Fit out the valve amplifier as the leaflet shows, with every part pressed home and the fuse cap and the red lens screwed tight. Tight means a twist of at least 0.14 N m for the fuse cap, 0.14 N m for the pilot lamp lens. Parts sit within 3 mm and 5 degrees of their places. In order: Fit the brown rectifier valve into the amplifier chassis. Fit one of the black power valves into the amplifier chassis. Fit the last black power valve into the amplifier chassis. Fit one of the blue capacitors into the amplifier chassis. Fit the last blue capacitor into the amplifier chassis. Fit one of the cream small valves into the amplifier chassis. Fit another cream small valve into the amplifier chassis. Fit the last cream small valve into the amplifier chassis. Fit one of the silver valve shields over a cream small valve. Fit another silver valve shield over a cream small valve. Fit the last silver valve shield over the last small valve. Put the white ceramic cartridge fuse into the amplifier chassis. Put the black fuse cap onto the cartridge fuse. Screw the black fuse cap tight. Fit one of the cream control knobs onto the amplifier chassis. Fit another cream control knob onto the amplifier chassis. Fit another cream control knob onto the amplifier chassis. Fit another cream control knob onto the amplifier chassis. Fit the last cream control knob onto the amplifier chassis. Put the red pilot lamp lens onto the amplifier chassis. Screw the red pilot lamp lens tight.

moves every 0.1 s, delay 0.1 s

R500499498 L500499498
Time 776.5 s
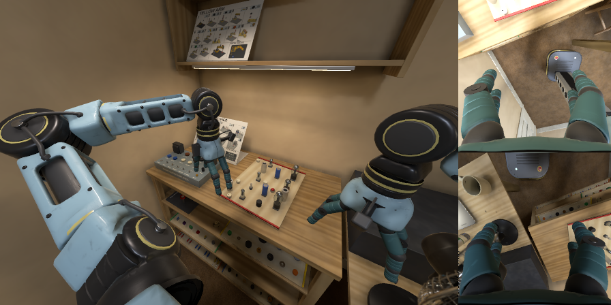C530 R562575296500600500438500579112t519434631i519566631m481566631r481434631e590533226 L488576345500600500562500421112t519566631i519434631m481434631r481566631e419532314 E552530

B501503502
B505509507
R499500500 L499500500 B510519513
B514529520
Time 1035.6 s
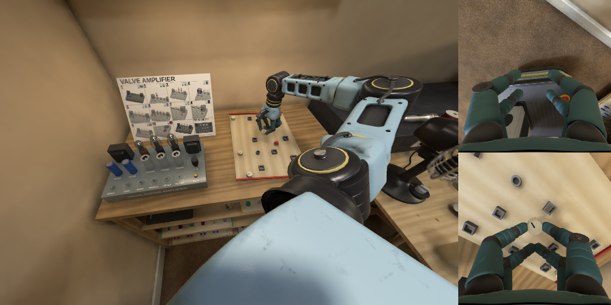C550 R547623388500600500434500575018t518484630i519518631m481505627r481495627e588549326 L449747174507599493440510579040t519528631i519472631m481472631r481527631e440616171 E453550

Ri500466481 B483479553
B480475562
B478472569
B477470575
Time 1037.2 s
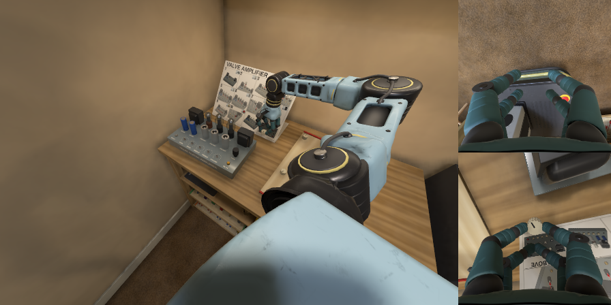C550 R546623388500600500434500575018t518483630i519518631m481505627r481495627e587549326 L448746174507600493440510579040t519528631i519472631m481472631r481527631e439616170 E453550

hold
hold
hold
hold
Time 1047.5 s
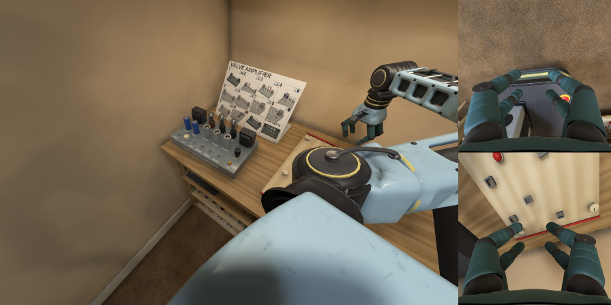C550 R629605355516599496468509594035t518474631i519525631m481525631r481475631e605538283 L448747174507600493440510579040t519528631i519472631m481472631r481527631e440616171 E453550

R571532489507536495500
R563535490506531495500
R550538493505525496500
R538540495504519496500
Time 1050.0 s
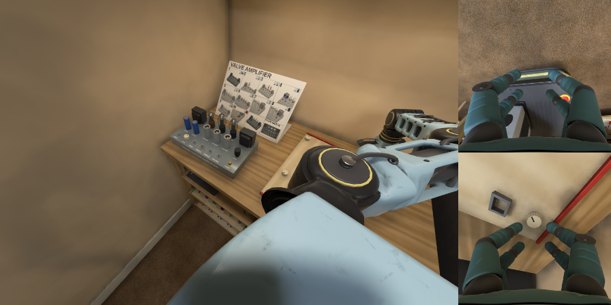C550 R657636351521598496518500598035t518474631i519525631m481525631r481475631e606556293 L448747174507600493440510579040t519528631i519472631m481472631r481527631e439616171 E453550

hold
hold
hold
Rt500506500i500495500m500494500r500506500
Rt500512500i500489500m500489500r500511500
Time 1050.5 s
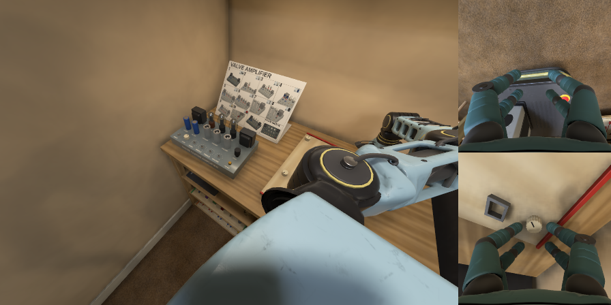C550 R657638351521598496518500598035t518474631i519525631m481525631r481475631e605556293 L448747174507600493440510579040t519528631i519472631m481472631r481527631e439616171 E453550

Rt500504500i500497500m500497500r500503500
Rt500506498i500490497m500490497r500510497
Rt500512495i500479492m500481492r500520492
Rt500520491i500469485m500470485r500530485
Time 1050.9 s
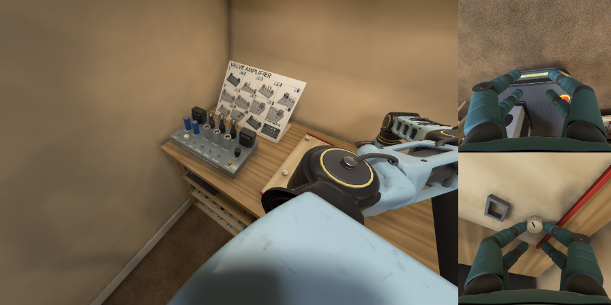C550 R657638351521598496518500598021t518481630i519519630m481516630r481484630e606556293 L448747174507600493440510579040t519528631i519472631m481472631r481527631e439616171 E453550

Rm500476487
Rt500521491i500470485m500482490r500517490
hold
R499500499
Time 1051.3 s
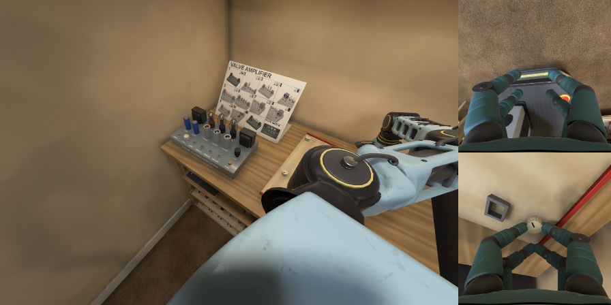C550 R657638351521598496518500598019t518483630i519517630m481505626r481495626e605556293 L448747174507600493440510579040t519528631i519472631m481472631r481527631e439616171 E453550

hold
hold
hold
R497488500500499500500
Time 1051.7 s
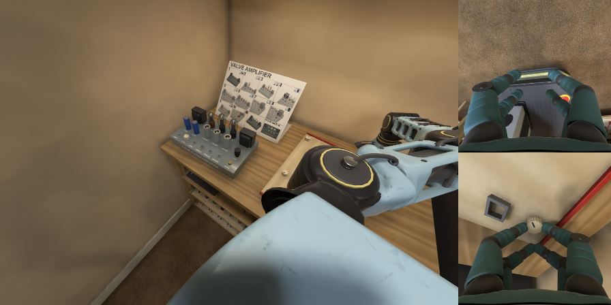C550 R657638351521598496518500598018t518483630i519518630m481505626r481495626e606556293 L448747174507600493440510579040t519528631i519472631m481472631r481527631e439616171 E453550

R493476501499497501500
R482464502498490502500
R469458503496483502500
R452457505495474504500
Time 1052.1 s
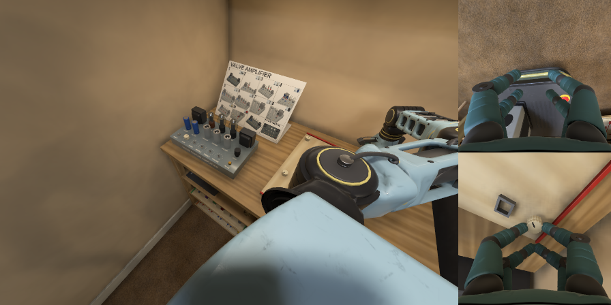C550 R652629351520598496509502600018t518483630i519518630m481505626r481495626e606550289 L448747174507600493440510579040t519528631i519472631m481472631r481527631e439616171 E453550

R438459507493466505500
R428464508492460506500
R423469509491457506500
R420473509491456507500
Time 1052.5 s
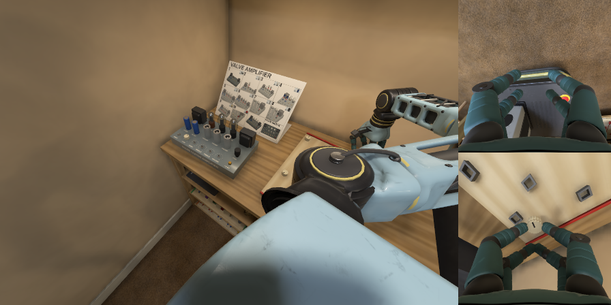C550 R631616354517599496468509594018t518483630i519518630m481505626r481495626e606542284 L448747174507600493440510579040t519528631i519472631m481472631r481527631e440616171 E453550

R418477508492455508500
R417480508492454508500e499498506
R416483508493453508500
R416485509494453508500
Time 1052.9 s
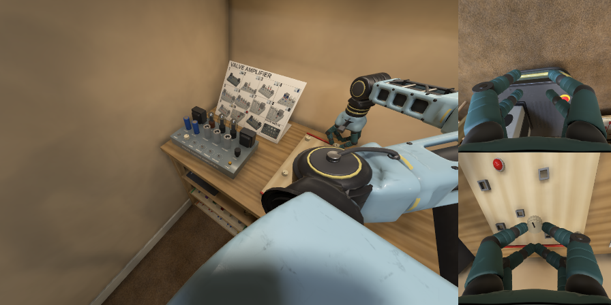C550 R604609357512599495425512565018t518483630i519518630m481505626r481495626e606539285 L448747174507600493440510579040t519528631i519472631m481472631r481527631e440616171 E453550

R416487509494453509500
R416488509495453509500t500519492i500469484
R415490509495452509500
R415491509496452509500
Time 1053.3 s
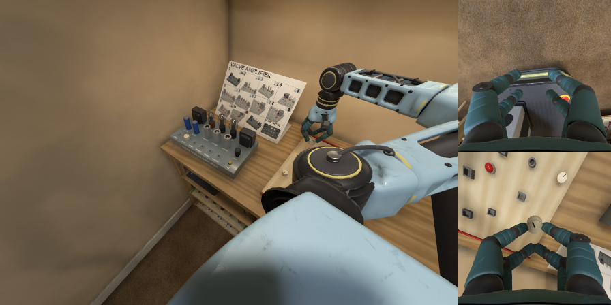C550 R577605360506600493402507517018t518483630i519518630m481505626r481495626e604540294 L448747174507600493440510579040t519528631i519472631m481472631r481527631e440616171 E453550

R414492509497452509500e487515546
R415493508498452509500
R415494508498452509500
R415496508499452510500
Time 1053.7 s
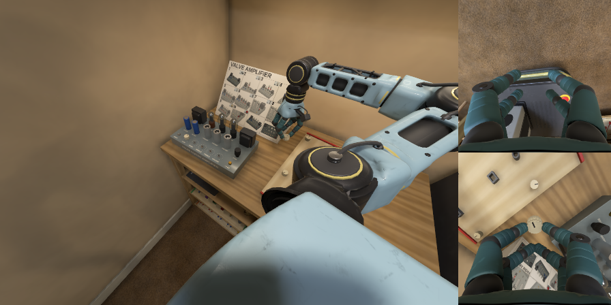C550 R549603363501600492407498463018t518483630i519518630m481505626r481495626e599545310 L448747174507600493440510579040t519528631i519472631m481472631r481527631e440616171 E453550

R415497508500453510500
R415499509501453510500
R415499509501453510500
R415501509502453510500
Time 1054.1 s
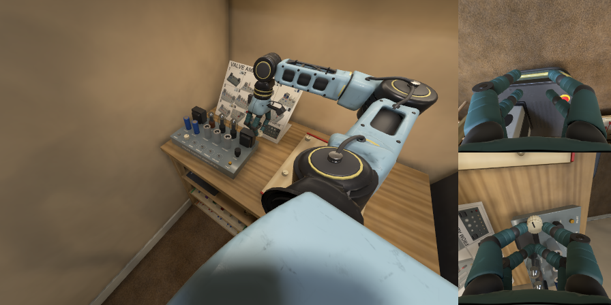C550 R522602366496599490440490420018t518483630i519518630m481505626r481495626e587550327 L448747174507599493440510579040t519528631i519472631m481472631r481527631e440616171 E453550

R415503508503453510500
R416505508504453510500
R416506508504453510500e438515531
R418509508505454510500
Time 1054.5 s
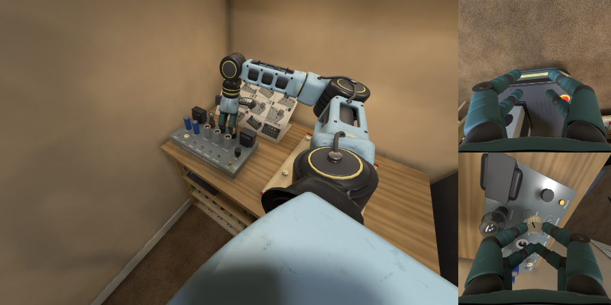C550 R494603369490599489491488401018t518483630i519518630m481505626r481495626e567557341 L448747174507599493440510579040t519528631i519472631m481472631r481527631e440616171 E453550

R420511507505456510500
R428515506506460510500
R437516505506465509500
R450519505505472508500
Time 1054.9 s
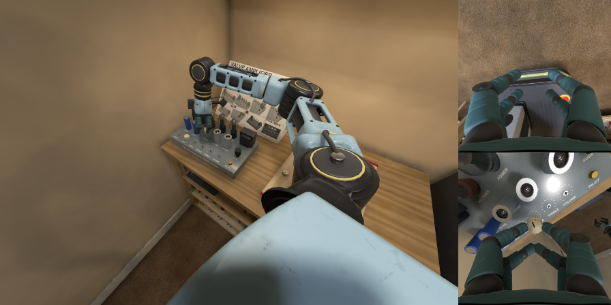C550 R470608371486598487538494408018t518483630i519518630m481505626r481495626e547561346 L449747174507599493440510579040t519528631i519472631m481472631r481527631e440616170 E453550

R462521504504478506500
R475524503503486504500
R485525501503492503500
R494524500
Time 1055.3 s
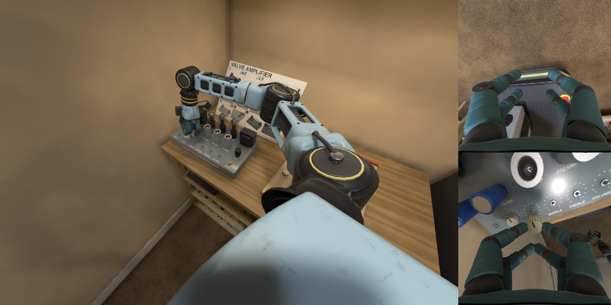C550 R459615373484598487556498417018t518483630i519518630m481505626r481495626e537564346 L449747174507599493440510579040t519528631i519472631m481472631r481527631e440616170 E453550

R498520500
hold
R500506500t500518493i500468483
hold
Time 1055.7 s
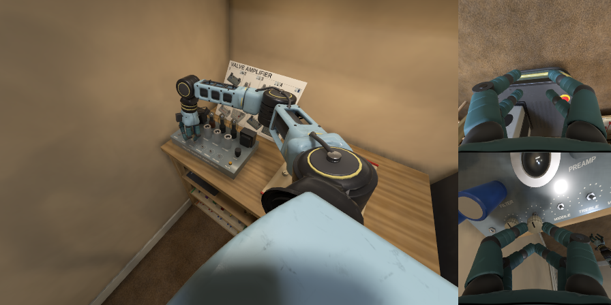C550 R458621373483598488557500418018t518483630i519518630m481505626r481495626e537566345 L449747174507599493440510579040t519528631i519472631m481472631r481527631e440616170 E453550

R501500499
hold
hold
R501500499499499500500t500524489i500464477m500478485r500523485
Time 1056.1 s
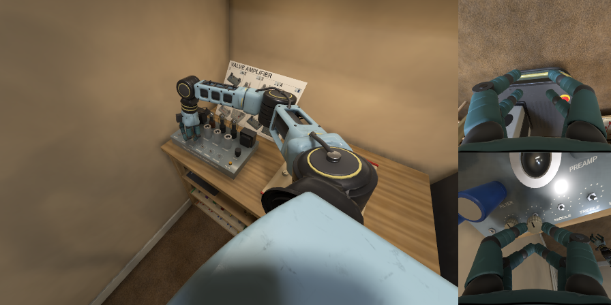C550 R458621373483598488557500418018t518483630i519517630m481505626r481495626e537566345 L449747174507599493440510579040t519528631i519472631m481472631r481527631e440616171 E453550

R500502499498497499500t500525488i500462476m500476484r500524484
R500505499
R500506499499497499500
R501507499
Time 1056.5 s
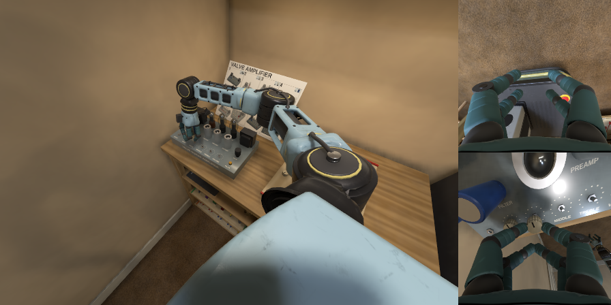C550 R458622373484598486559498420018t518483630i519517630m481505626r481495626e535567345 L449747174507599493440510579040t519528631i519472631m481472631r481527631e440616170 E453550

R501507499
R501507499
R501507499
R500507499
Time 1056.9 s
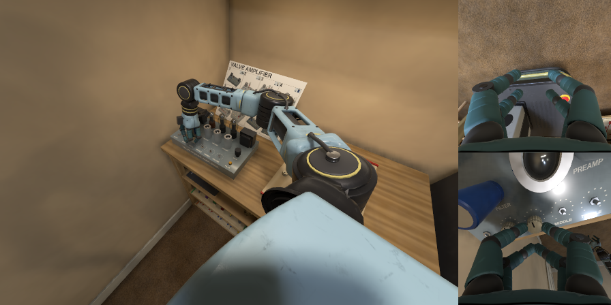C550 R458625373484598486560498420018t518483630i519517630m481505626r481495626e535568345 L449747174507600493440510579040t519528631i519472631m481472631r481527631e440616171 E453550

R500507499e500499500
R500506499
R500508500
R500510500
